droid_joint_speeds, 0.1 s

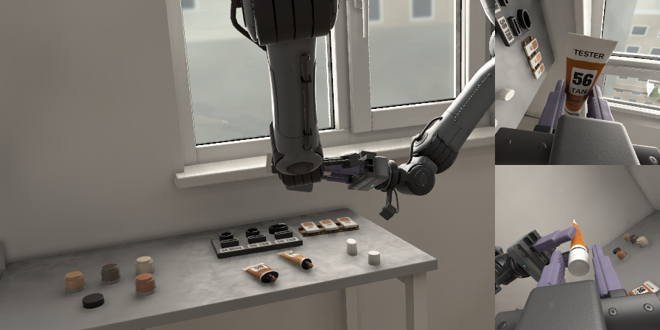R joints -17 26 -50 76 -19 57 18, 170 15 977, 40 89 23, 84 -25 -48, 38. L joints -47 26 -27 106 -5 22 74, 184 65 989, 72 -65 -23, 7 -27 96, 31. Torso joints 666. Base. Camera -583 739 1211, 80 -56 -20, -59 -81 -8

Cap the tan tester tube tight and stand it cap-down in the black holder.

[0.04, -0.01, -0.08, -0.07, 0.11, 0.12, -0.30, 1.00, 0.00, 0.00, 0.00, 0.00, 0.00, 0.00, 0.00, 1.00, 0.000, 0.000, 0.000, 0.00]
